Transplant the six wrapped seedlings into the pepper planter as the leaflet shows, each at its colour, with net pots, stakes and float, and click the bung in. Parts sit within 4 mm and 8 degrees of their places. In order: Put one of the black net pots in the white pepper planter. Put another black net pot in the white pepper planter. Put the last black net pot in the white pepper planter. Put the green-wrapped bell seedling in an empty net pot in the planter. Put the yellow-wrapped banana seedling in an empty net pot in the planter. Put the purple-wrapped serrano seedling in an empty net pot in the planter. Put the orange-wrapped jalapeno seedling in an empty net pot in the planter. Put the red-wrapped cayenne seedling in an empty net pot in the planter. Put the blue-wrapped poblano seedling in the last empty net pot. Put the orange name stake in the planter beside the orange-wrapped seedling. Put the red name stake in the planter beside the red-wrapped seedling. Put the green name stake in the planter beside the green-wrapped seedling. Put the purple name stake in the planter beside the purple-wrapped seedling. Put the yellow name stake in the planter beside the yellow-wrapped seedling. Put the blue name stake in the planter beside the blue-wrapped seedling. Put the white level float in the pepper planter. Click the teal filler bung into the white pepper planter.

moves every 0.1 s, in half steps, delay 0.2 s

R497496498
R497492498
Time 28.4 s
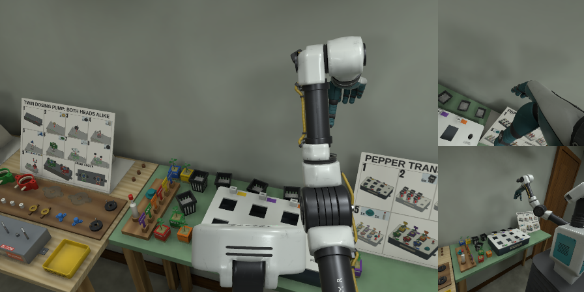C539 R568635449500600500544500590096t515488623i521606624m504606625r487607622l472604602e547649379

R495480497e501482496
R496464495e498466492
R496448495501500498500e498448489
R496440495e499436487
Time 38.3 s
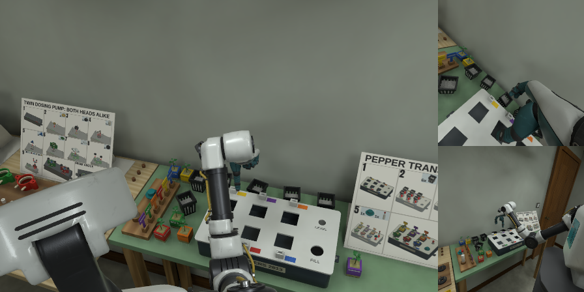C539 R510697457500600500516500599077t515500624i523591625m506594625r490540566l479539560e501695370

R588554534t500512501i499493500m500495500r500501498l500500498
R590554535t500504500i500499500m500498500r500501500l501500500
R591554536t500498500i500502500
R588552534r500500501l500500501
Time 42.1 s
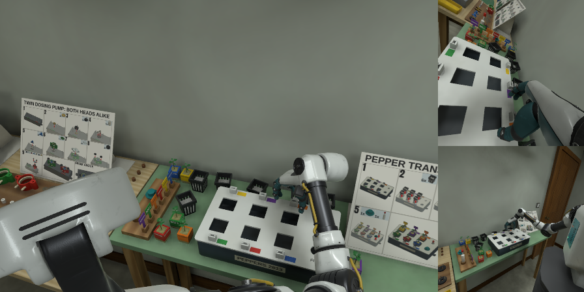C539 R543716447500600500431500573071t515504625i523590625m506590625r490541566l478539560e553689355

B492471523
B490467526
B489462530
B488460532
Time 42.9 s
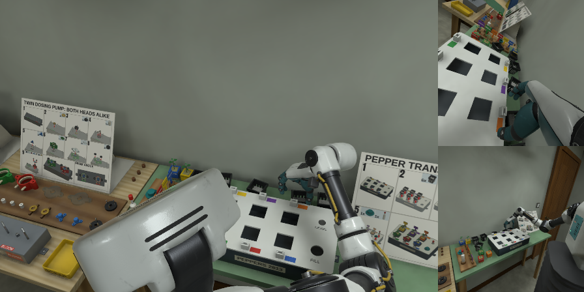C539 R550716454500600500421500562071t515504625i523590625m506590625r490541566l478539560e571689364

B487456535
B488459533
B489462531
B490465528
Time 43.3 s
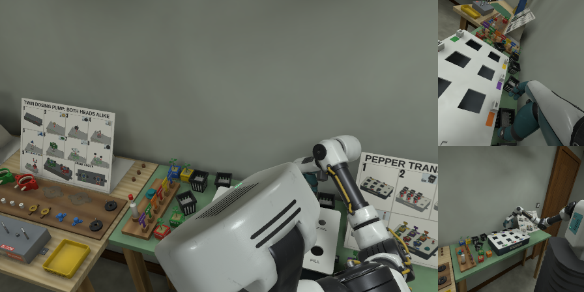C539 R554716460500600500415500552071t515504625i523590625m506590625r490541566l478539560e586689374

B491470524
B492475520
B494481515
B496487511
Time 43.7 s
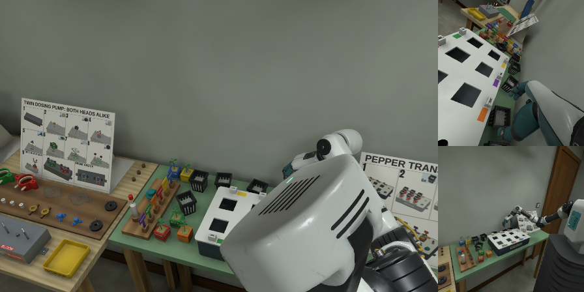C539 R555716464500600500411500546071t515504625i523590625m506590625r490541566l478539560e594689381

B498492506
hold
hold
hold
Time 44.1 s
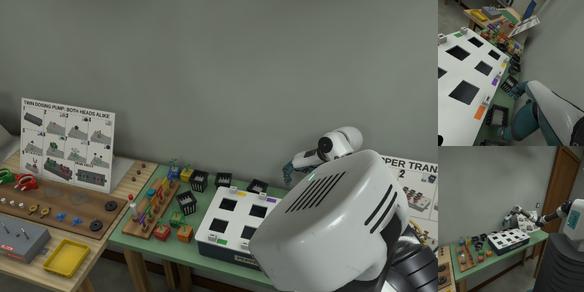C539 R556716465500600500410500544071t515504625i523590625m506590625r490541566l478539560e596690383

hold
hold
R500502500500494500500
R499506502500486500500
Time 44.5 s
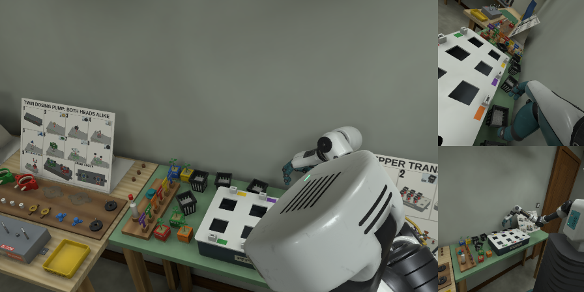C539 R555716465500600500410500544071t515504625i523590625m506590625r490541566l478539560e596689383

R498512506500478500500
R500514507502474501500
R499516509502472501500
R500516507501474498500
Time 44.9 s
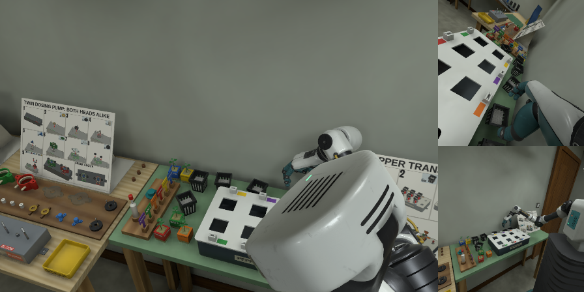C539 R556718466500600499406500535071t515504625i523590625m506590625r490541566l478539560e594689385

R499512504501478498500
R499506502500484500500
R500502500500490500500
R500500500500494500500
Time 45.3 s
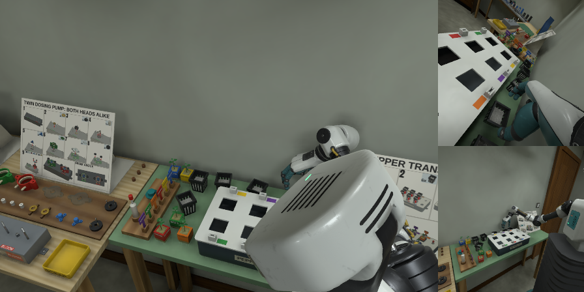C539 R556721468500600500402500518071t515504625i523590625m506590625r490541566l478539560e589686389

hold
hold
hold
R499512497
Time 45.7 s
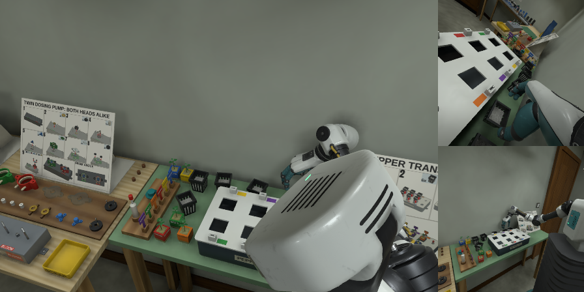C539 R556722469500600500401500516071t515504625i523590625m506590625r490541566l478539560e588686390

R499528497
R501540496
R499538497501498498500
R499532497
R499522497
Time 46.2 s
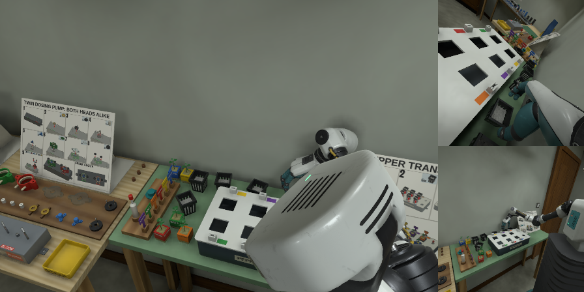C539 R556728469500600500401500516071t515504625i523590625m506590625r490541566l478539560e586687389

R499514497
R499508497
hold
hold
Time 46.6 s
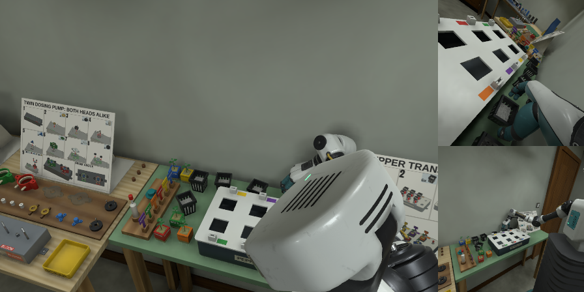C539 R556733469500600500401500515071t515504625i523590625m506590625r490541566l478539560e585688389

hold
Rt500511500i500489500m500488500
Ri500488500
Rt500511500i500489500m501488500
Rt500504500
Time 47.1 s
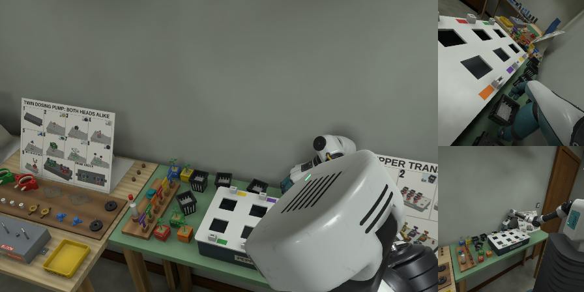C539 R556733469500600500401500515060t515509625i523584626m506584626r490541566l478539560e585688389

Ri500499500m500499500
Rt500510499i500497500m499497499r500500497l501500497
Rt501515498i499495499m499495498
Rm500494498r500500497
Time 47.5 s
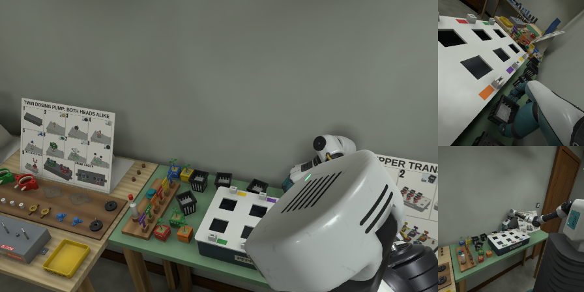C539 R556733469500600500401500515053t515512625i524580626m506579626r490540565l479539559e585688389

Rt501515498i499491499m500491498r500500497l501500497
hold
Rr500500497
Rr500500497l500500498
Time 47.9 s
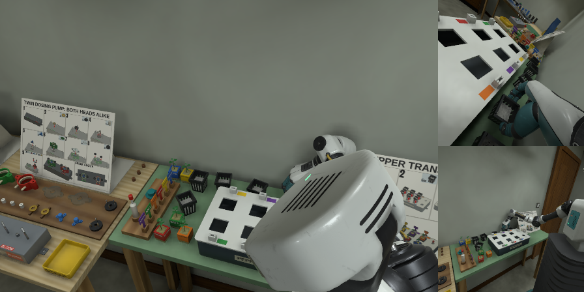C539 R556733469500600500401500515051t515513624i523579625m506579625r490540561l479539555e585688389

hold
R499494497i500492499r500501497l500501498
R499482497
R499464497
R499440494500502500500r499501499l500501499
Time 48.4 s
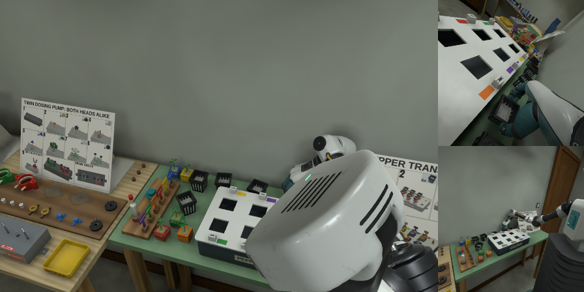C539 R556733469500600500401500515051t515513624i524579625m506579625r490541558l479540553e585688389

R498420492500504500500
R494400487500506500500
R490388479500506500500r500501499l500501499
R484390463500508500500
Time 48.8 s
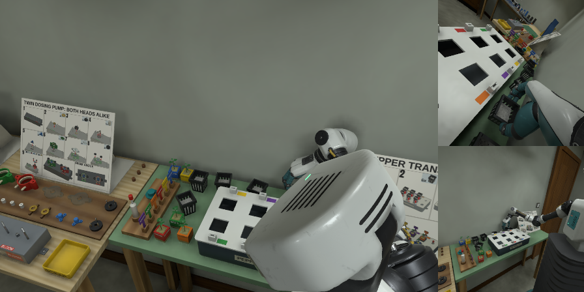C539 R556722468500600500401500516051t515513624i524579625m506579625r490542557l478541552e589686389

R477400444499510502500
R466432420499514502500
R457460405499514502500
R456494404499514502500
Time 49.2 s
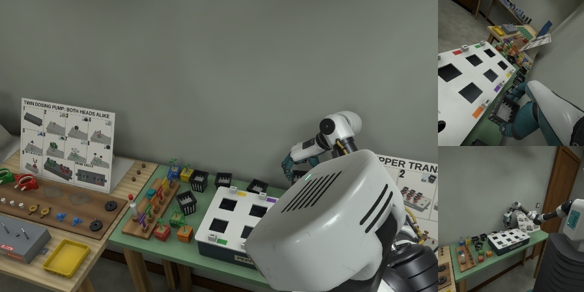C539 R553702461500600501403500522051t515513624i524579625m506579625r490542556l478542551e597685386

R461512417499512502500
R472526441498510499500
R483530465
R491526485
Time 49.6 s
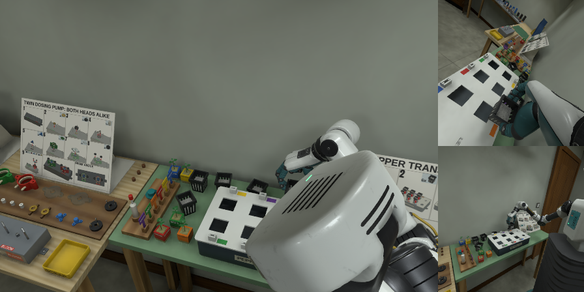C539 R545701444500600501405500531051t515513624i524579625m506579625r490542556l478542551e605690377

R496516495499500502500
hold
hold
hold
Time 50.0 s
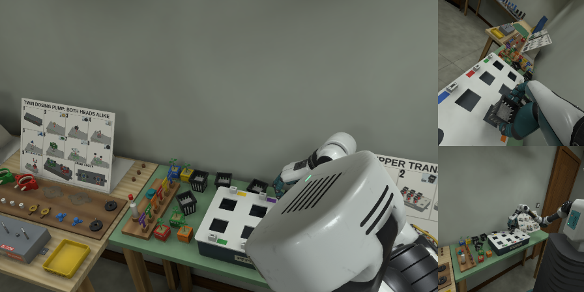C539 R544706441500600500405500533051t515513624i524579625m506579625r490542556l478542551e605692374

hold
hold
hold
R498498499
hold
R497498501
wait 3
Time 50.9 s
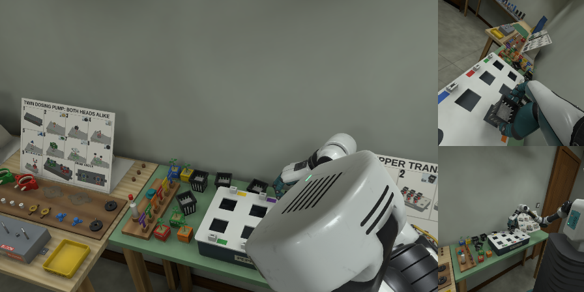C539 R544706441500600500405500533051t515513624i524579625m506579625r490542556l478542551e604692375

hold
R498498496
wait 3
R497504498
R497514498501502498500
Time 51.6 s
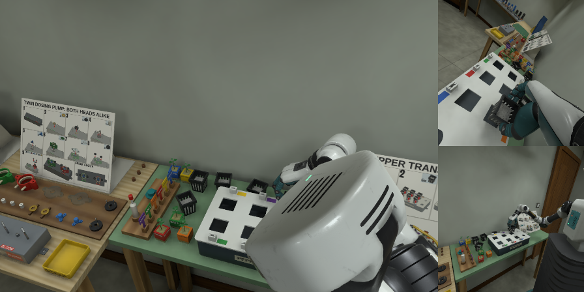C539 R544707441500600500405500533051t515513624i524579625m506579625r490542556l478542551e604692374

R498520496
R498518496
R497510498
R498504499
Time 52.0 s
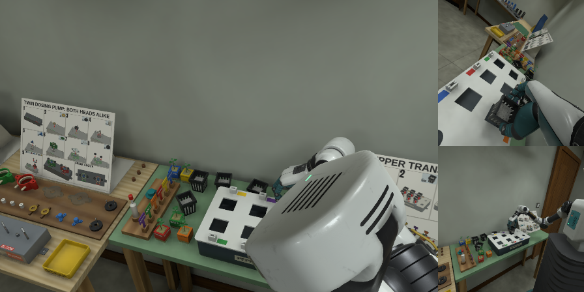C539 R543710441500600500406500533051t515513624i524579625m506579625r490542556l478542551e603694373

hold
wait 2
R497498498
R497504498
R497508498
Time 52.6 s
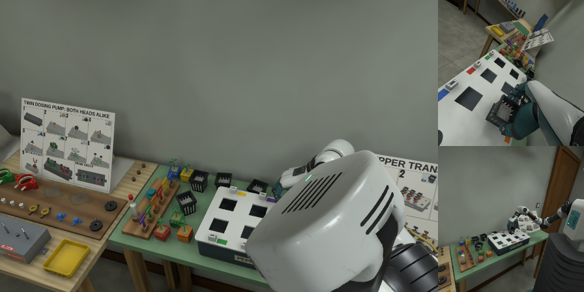C539 R543711441500600500406500533051t515513624i524579625m506579625r490542556l478542551e603694372

R499510497
R499510497
R499510497
R497510498
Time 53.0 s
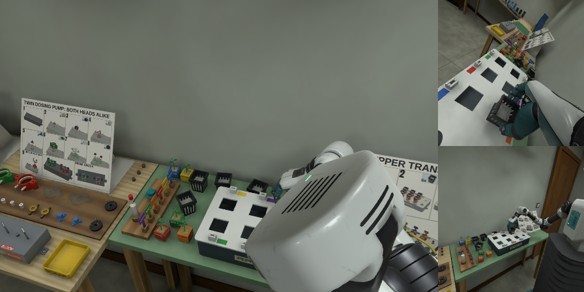C539 R543713441500600500406500533051t515513624i524579625m506579625r490542556l478542551e603695372

R498508499
R498508499
R498510499t502515498i499492499r500501500
R498510499
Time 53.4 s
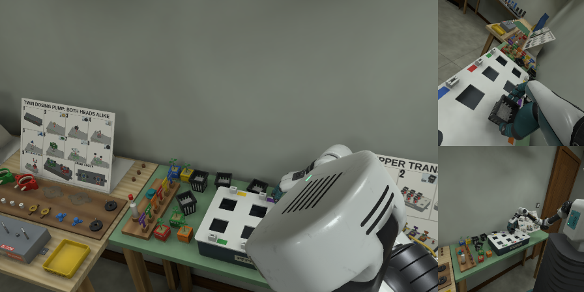C539 R543715441500600500406500533051t515513624i524579625m506579625r490542556l478542551e602696371

R498510499
R498510496
R498510496
R499510497
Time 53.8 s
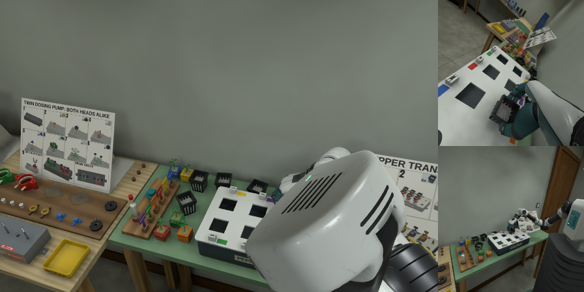C539 R543718441500600500406500533051t516512624i524579625m506578625r490543556l478542551e601697370

R498510499
R498510499
R498510499
R499510497
